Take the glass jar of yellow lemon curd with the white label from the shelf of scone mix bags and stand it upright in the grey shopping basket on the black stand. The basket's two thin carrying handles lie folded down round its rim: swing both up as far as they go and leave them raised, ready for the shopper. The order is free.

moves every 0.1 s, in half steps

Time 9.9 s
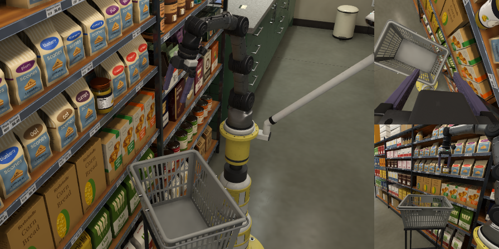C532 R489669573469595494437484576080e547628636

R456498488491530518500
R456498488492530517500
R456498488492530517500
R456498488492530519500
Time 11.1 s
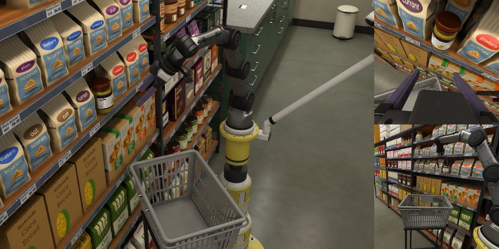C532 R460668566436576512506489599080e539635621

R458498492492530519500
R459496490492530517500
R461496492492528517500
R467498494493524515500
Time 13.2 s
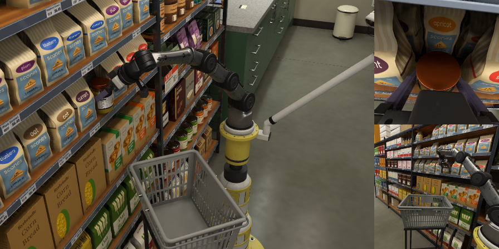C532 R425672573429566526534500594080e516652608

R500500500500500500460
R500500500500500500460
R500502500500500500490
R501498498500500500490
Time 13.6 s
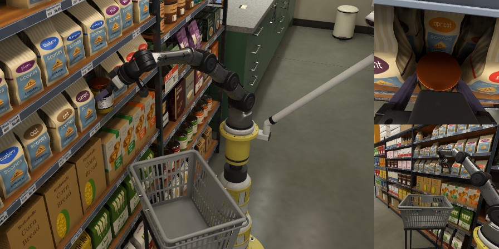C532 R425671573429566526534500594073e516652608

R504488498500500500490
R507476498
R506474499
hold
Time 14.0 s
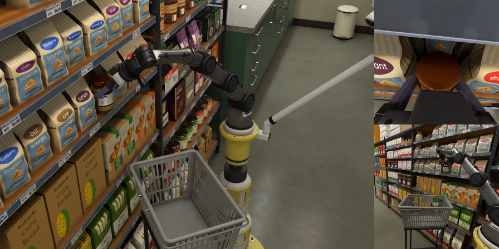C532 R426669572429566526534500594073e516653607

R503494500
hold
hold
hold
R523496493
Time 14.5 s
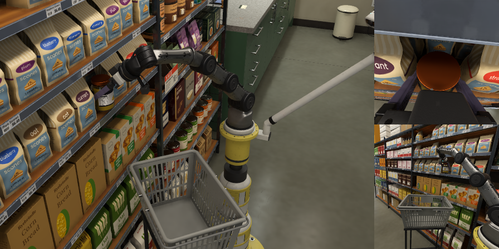C532 R426668572429566526534500594073e516653607

R549494483
R575494473
R591500470
R597514472500504500500
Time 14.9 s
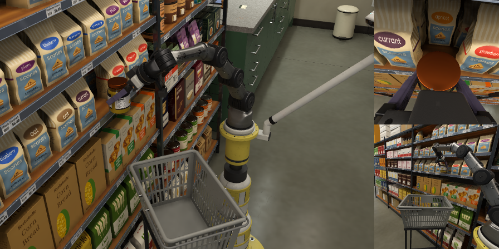C532 R443668566429565526535500594073e526647608

R594534475500510500500
R581560485500518500500
R568580495500524500500
R558590501500526500500
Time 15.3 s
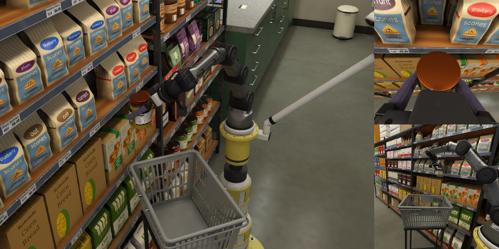C532 R460683563433565536548500588073e534645606

R554592503500526500500
R554594503500526497500
R554596503500526497500
R553594501500526500500
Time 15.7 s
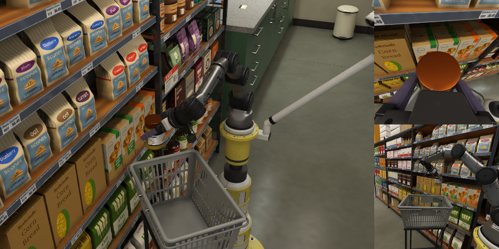C532 R471704564442566548564500577073e536650601

R554592503500526500500
R553590501500526500500
R551584500500524500500
R540568501500520500500
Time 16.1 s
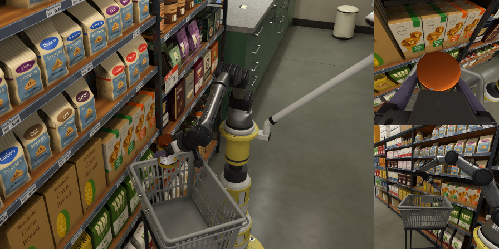C532 R483723564451565558577500564073e537658593

R528546500500514500500
R514520498
R506506499
R500498500
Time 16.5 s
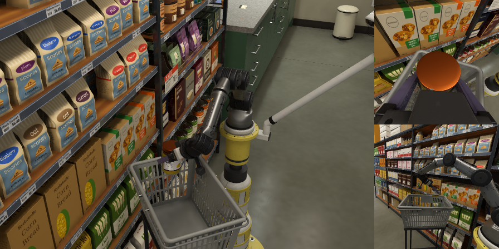C532 R485728564454565560580500560073e537661590

hold
hold
hold
R500518500
R500542500
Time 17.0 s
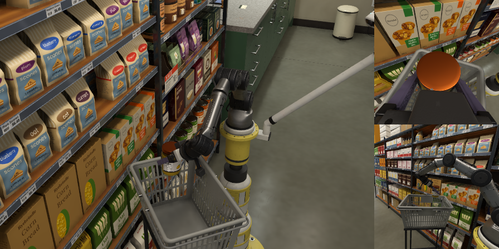C532 R485731564454565560580500561073e537661590

R502568501
R501584498
R501594498
R500596500
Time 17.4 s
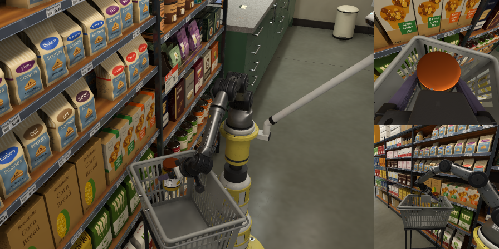C532 R485750564454565560580500560073e535670585

R502598501
R500596500
R501596498498500499500
R501596498
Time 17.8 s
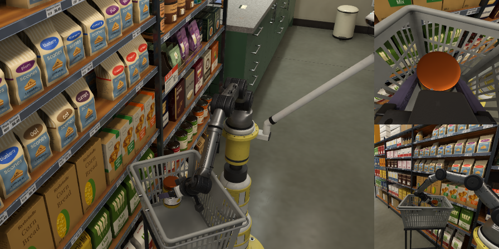C532 R485772564454566560580500560073e533682580

R500586500
R500574500
R500556500
R500540500
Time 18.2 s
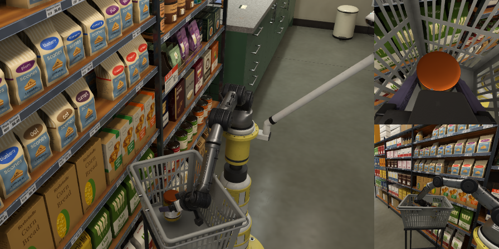C532 R485787564454566560580500560073e532695576

R501530498
R501526498
R501514498
R500504500500500500514
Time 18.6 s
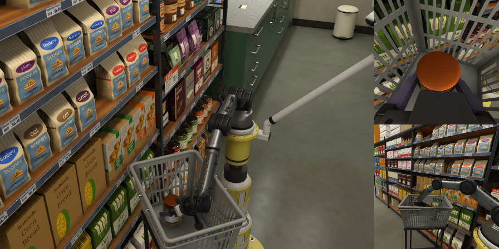C532 R485792564454566560580500560073e531699575

hold
hold
hold
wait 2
R501478498
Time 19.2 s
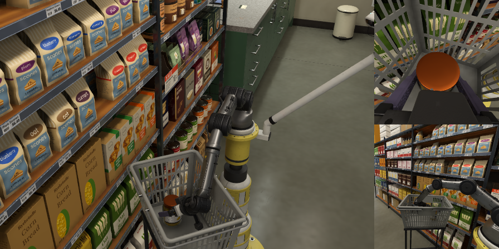C532 R485791564454566560580500560080e531699575

R503450497
R503422493
R505406494
R505396494
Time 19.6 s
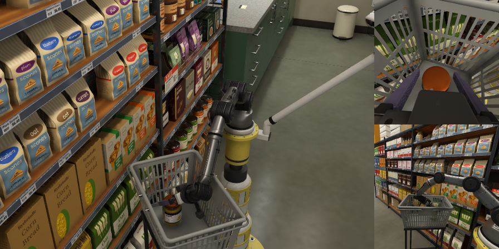C532 R486773563454566560580500561080e533688578

R507394495
R506394492
R508394493
R510394498502498501500
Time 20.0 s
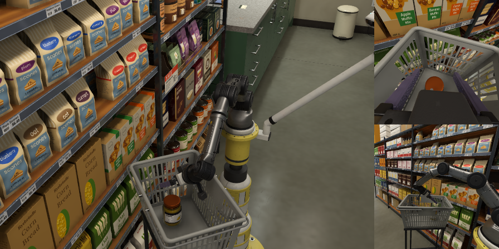C532 R488750561454566560579500561080e536674583

R517398504502494501460
R538416523502486501460
R557440541503478503460
R570472553502470504460
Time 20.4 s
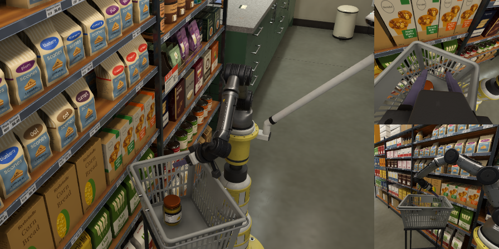C532 R497734567445564554571501571035e544658593

R575496560502468504460e561436562
R578508563505468504472
R578510563505468504500
R578510563502468504500
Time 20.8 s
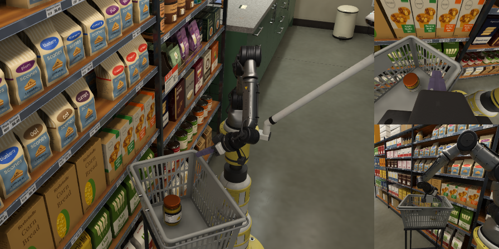C532 R514735581431561539550501586000e558646606

R576512561503468503500
R570528556503466503500
R559546548503466503500
R533568529503470503500
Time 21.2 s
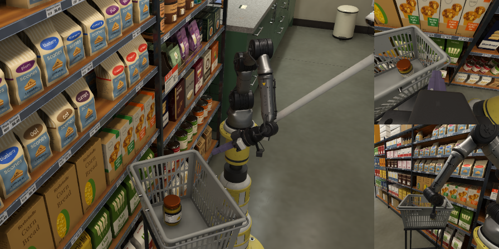C532 R528743592421558521526501597000e568644616

R508584509502476501500
R497576500502482501500
R497554497500488500500
R498528499
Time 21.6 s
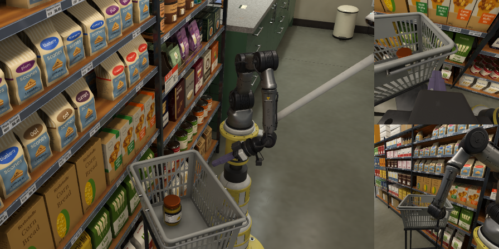C532 R528757592419557512514500599000e573652609

hold
hold
R500500500500498500500
hold
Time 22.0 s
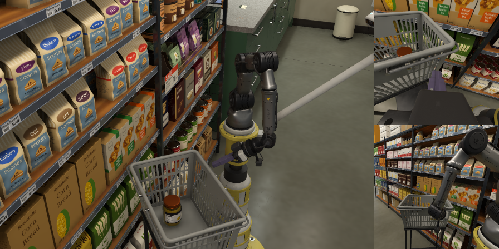C532 R528758592419557511514500599000e573653609

hold
R479504491
R461502484
R469482488
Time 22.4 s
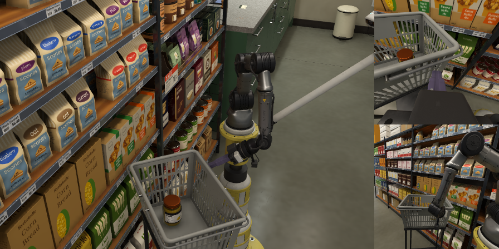C532 R523758590419557511514500599000e570653608

R486458489
R500438484
R507426475
R517428457500500500500
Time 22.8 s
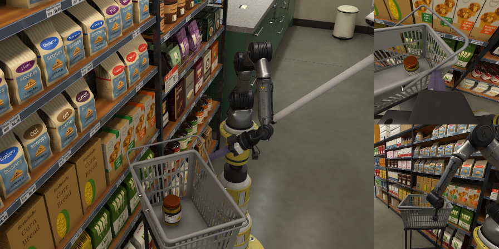C532 R523744586419558511514500599000e568646615

R522436443
R527454434
R528472436
R535488453
